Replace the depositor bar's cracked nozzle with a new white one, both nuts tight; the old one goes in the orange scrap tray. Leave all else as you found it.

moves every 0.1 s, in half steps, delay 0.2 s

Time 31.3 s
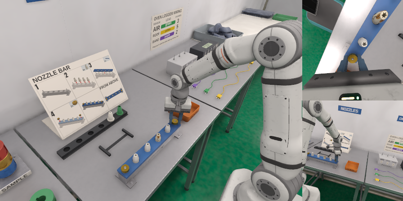C538 R528660417500600500400500496029e572541362

R500500498500380500500
R500500498500380500500
R500500498500380498500
R500500500500380498500
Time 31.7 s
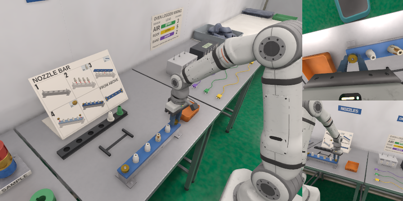C538 R528660418500600500436500424029e572541362

R500500500500378500500
R500500500500378500500
R500500500500380500500
R500500500500380500500
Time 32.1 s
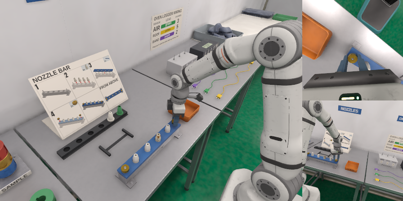C538 R528660417500600500513500401029e572541362

R500500500500380500500
R500500500500380500500
R500500500500380500500
R500500500500378500500
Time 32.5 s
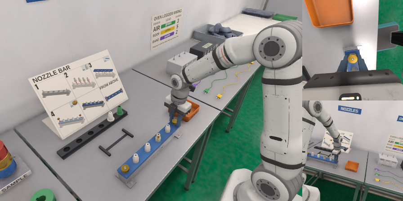C538 R528660417500600500582500442029e572541362

R500500500500386500500
R500500500500426500500
R500500500500468500500
hold
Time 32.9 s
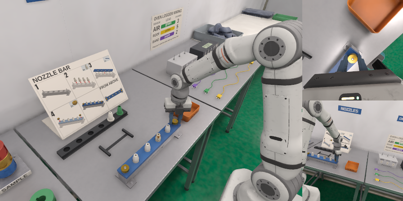C538 R528660417500600500598500518029e572541362

hold
hold
R500496500
R500492500
R500488500
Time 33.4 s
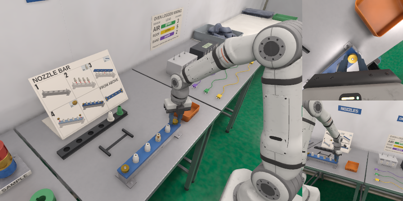C538 R528660417500600500597500524029e572541362

R500488500
R500492500
R500496500
hold
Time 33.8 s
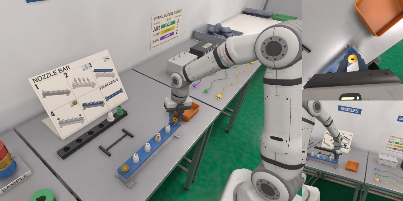C538 R528658417500600500597500524029e572540361

hold
R500482498
R498466500500502500500
R493460509500508500500
R485468519500516500500
R472484534500528500500
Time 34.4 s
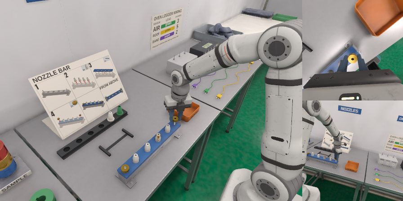C538 R527655417500600500597500523029e574540359

R465498543500536500500
R461508547500540500500
R461512549500540500500
R463526547502538500500
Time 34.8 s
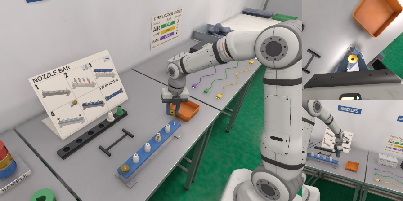C538 R523651423500600500600500507029e571541362

R467544543502536500500
R476572528500524500500
R487590513500514500500
R496588502
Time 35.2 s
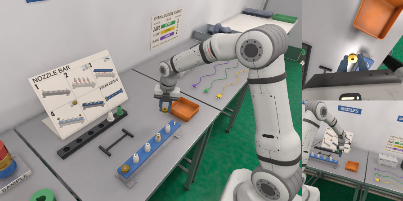C538 R516656432500600500598500480029e564547371

R500568500
R500544500
R500528502
R500514500
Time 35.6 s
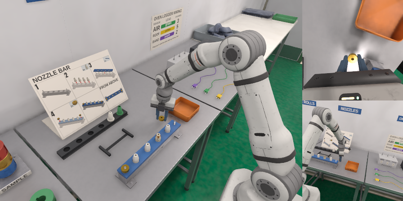C538 R514671434501600500597499474029e558553379

hold
hold
R500500500500500500514
R500500500500500500513
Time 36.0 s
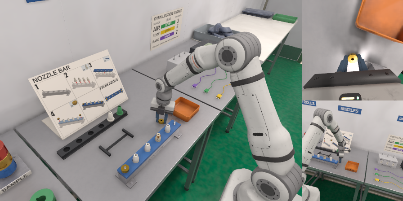C538 R514676434500600500597500474029e556555381

hold
hold
hold
hold
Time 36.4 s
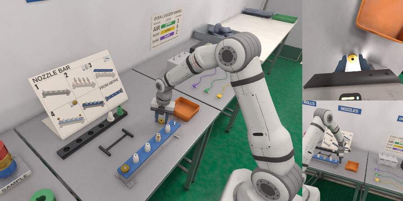C538 R514677434500600500597500474042e556555381

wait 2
R500482500
R500460500
R502430500
R502410496500502500500
R497398488500510500500
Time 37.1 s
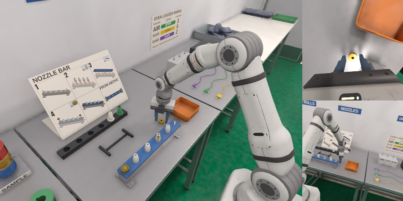C538 R514673434500600500597500474042e558553379

R490400475500524500500
R479422453500546500500
R469448436500564500500
R466476424498574500500
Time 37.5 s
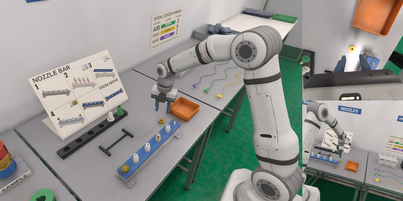C538 R513654432500600501594500467042e564547371

R466492424498580500500
R464502422500582500500
R462502421500582500500
R462500419500582500500
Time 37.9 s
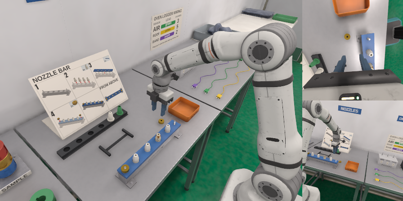C538 R507648418500600500568500427042e565543362

R464498420498582500500
R464496420500582502500
R464498420500582502500
R464498420500582500500
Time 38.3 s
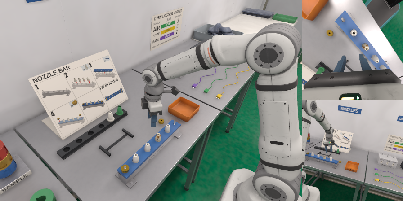C538 R499648403501600501519501402042e564541355

R462500421498582500500
R462500421498582500500
R462500419498582502500
R462498419500582502500
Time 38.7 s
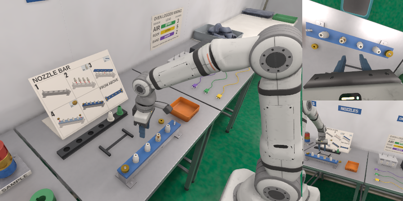C538 R493647389501600501470501405042e562540349

R462498419500582502500
R462500421500582500500
R462502425498580500500
R467506432498572500500
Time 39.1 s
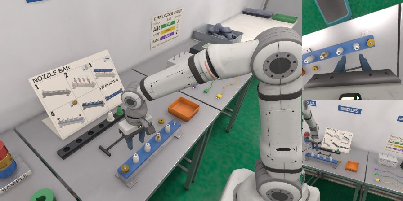C538 R486647373500600501423501436042e560541344

R476510444498560502500
R485520463500538502500
R495526482500518500500
R498522494500506500500
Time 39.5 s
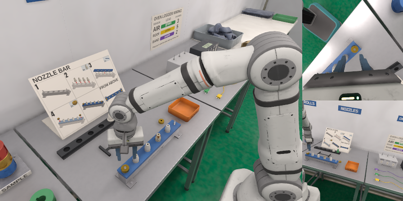C538 R479648358501600500402501482042e556542340

hold
hold
hold
hold
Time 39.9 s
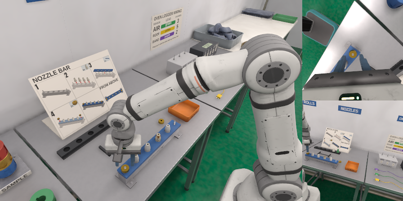C538 R477652354500600501400500495042e553543340

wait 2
R500510502
R500522502
R500536502
R500540502
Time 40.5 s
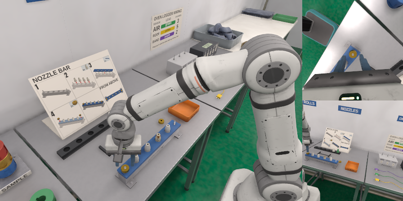C538 R477653355500600501400500495042e553543340

R500538502
R500528500
hold
R502504500
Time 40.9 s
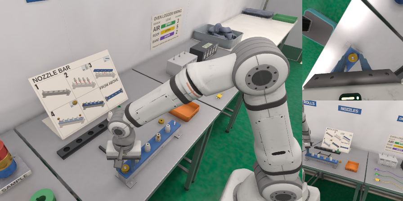C538 R477660355500600500400500495042e549545341

hold
R500500500500500500476
hold
hold
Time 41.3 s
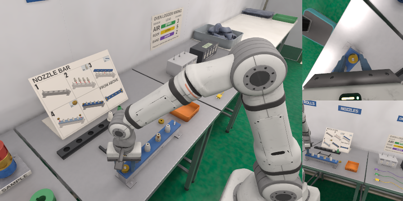C538 R477662355500600500400500495042e548545341

hold
hold
hold
hold
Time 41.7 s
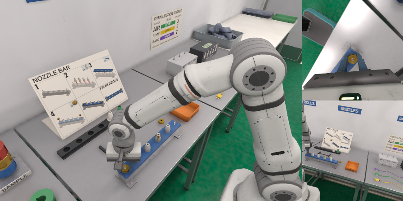C538 R477662355500600501400500495028e548545341

hold
R502500500500454500500
R502500500500406500500
R502500500500378498500
R500500500500376498500
R502498500500376498500
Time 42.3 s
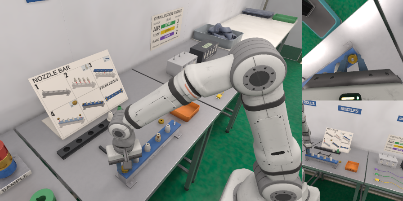C538 R477662355500600501406500467028e548545341

R502498500500376498500
R502498500500376498500
R502498500500376498500
R500498500500376498500
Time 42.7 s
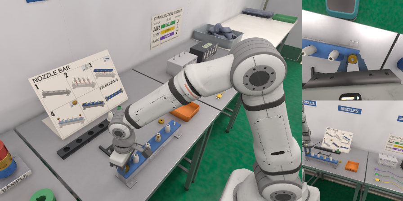C538 R477662355500600500473500404028e549545341

R500498500500376500500
R500498500500376500500
R500498500500376500500
R500498500500378500500
